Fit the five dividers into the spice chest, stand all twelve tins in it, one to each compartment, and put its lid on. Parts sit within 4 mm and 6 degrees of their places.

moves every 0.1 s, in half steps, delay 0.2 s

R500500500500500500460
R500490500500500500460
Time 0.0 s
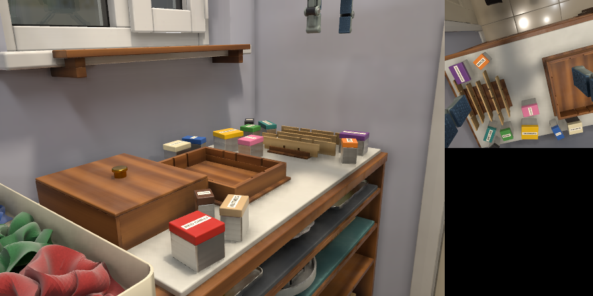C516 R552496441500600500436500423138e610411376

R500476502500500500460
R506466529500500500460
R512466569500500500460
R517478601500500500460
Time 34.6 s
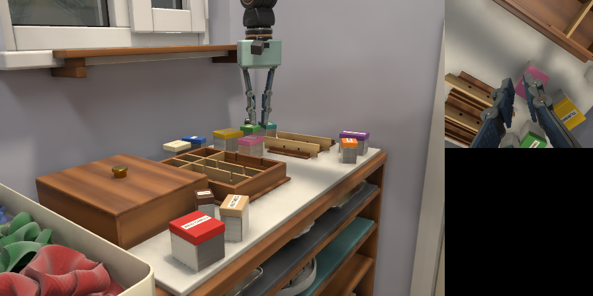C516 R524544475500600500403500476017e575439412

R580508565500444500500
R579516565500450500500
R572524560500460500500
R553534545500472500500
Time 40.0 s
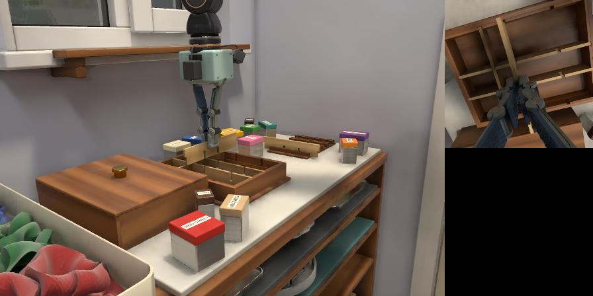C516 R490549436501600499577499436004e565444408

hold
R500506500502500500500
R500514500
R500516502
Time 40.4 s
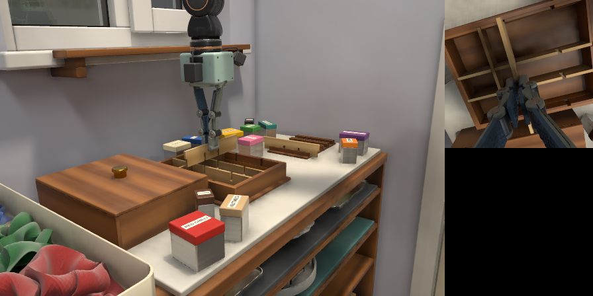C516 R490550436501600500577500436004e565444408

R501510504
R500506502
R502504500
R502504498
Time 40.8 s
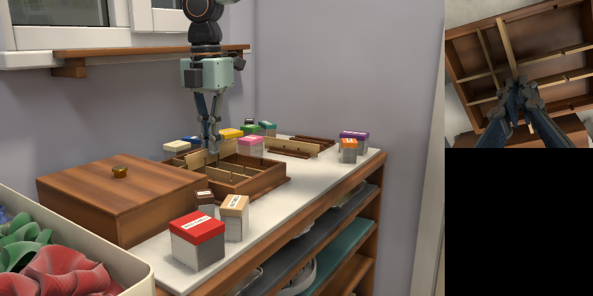C516 R490553437501600500577500436004e565445408

R499502496
R497500496
R496502499
R498506502
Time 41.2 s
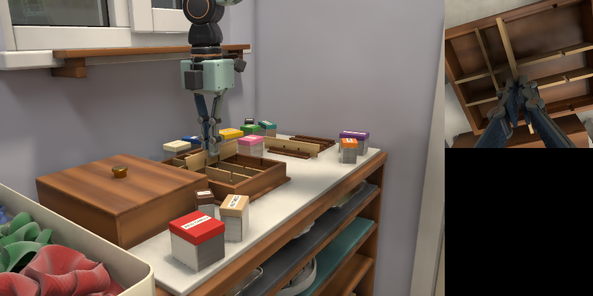C516 R490553436501600500577500436004e565445408

R500510502
R502512502
R502514502500500500500
R500512500
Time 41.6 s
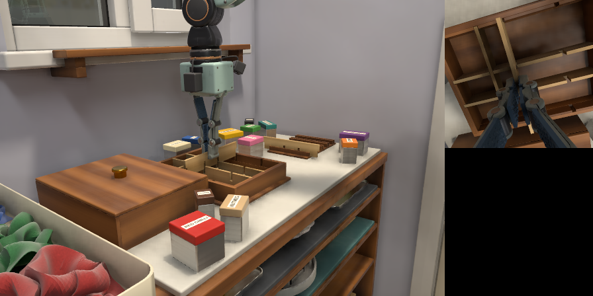C516 R490555436501600500577500436004e564446408

R500508500
R498504500
R498502498
R498502500
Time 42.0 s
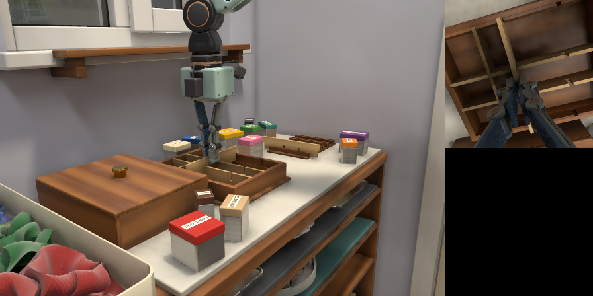C516 R490557436501600500577500436004e564446409

R498502502
R501502504
R505500503
R504500499
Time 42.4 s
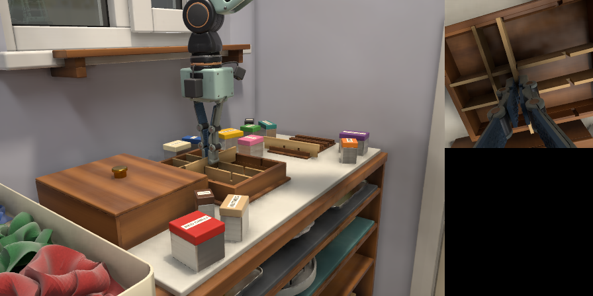C516 R490557436500600500577500436004e563447409

R504500497
R499502496
R495502497
R496502501
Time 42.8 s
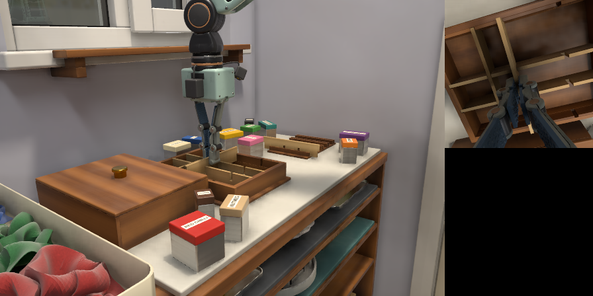C516 R490557436500600501577500436004e564446409

R497500505
R500502502
R502502502500500502500
hold
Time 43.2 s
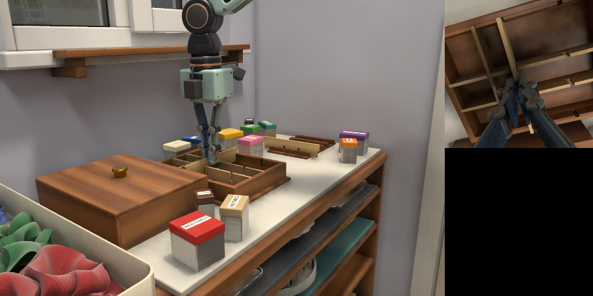C516 R490558436501600500577500436004e563447409

hold
hold
R500508500
R500514500
R500516500498500500500
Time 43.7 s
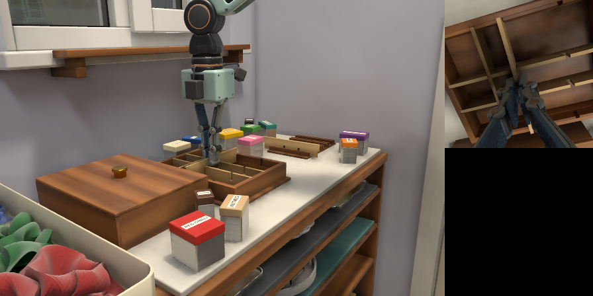C516 R490558436500600500577500436004e564447409

R500512500
R500508500
hold
R500502500
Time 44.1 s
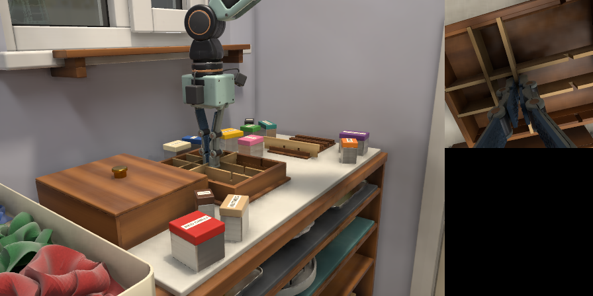C516 R490561436500600500577500436004e563448410

hold
hold
R500500500500500500514
R500500500500500500507
hold
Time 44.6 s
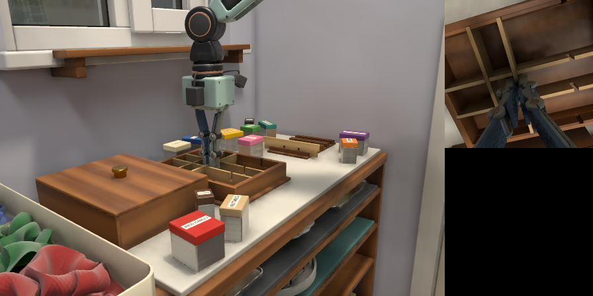C516 R490561436500600500577500436004e563448410

hold
R500492500
R500480500
R505458503500504500500
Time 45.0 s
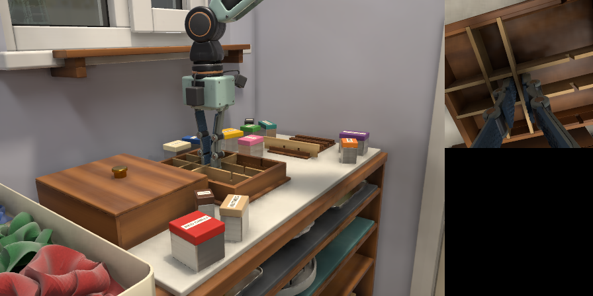C516 R490561436500600500577500436013e563448410

R514436512500510500500
R535438529500522500504
R558462550500540500500
R570484562500554500500
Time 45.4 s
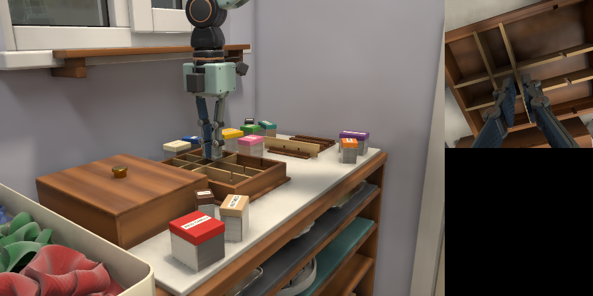C516 R492551438499600500573500432013e568442408

R570492562500560500500
R567496559500564498500
R563498557500564498500
R563500555500564500500
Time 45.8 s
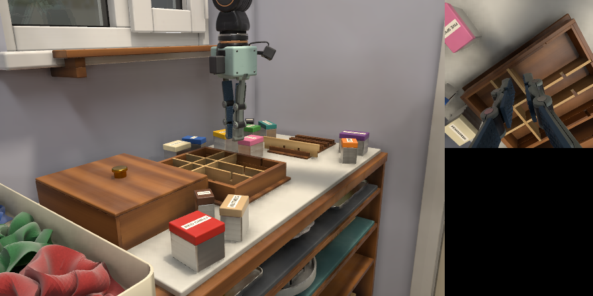C516 R507547451499600500539500408017e576437410

R565500555500566500500
R563500555500566500500
R563504557500564500500
R567506559500562500500
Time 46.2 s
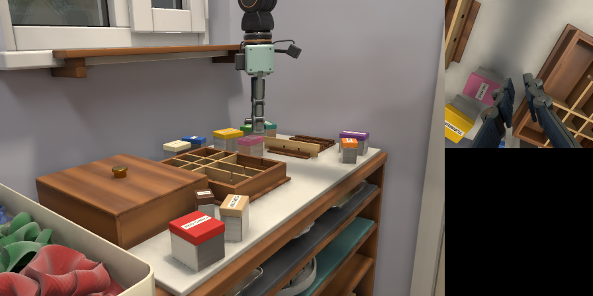C516 R521547463500600500491500400017e580435411

R568508561500558500500
R563514557500550500500
R554524549500538500500
R537526531500522500500
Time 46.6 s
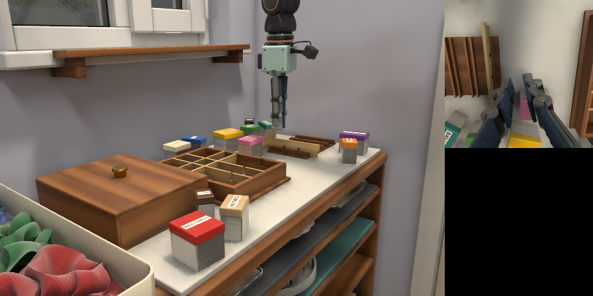C516 R536548476500600500447500415017e584436415

R517524516
R505518505502502498500
hold
R500500500500500500500
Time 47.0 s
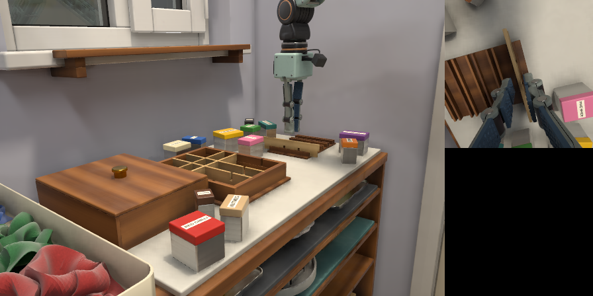C516 R542554482499600500436499423017e584438418

hold
hold
R500510498
R500520498
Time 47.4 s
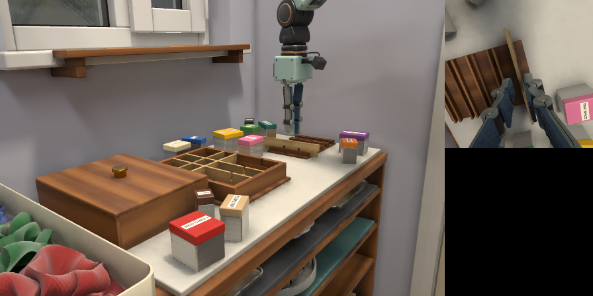C516 R543554482500600500435500424017e584438418

R500528500
R498530500
R500526500
R500516500
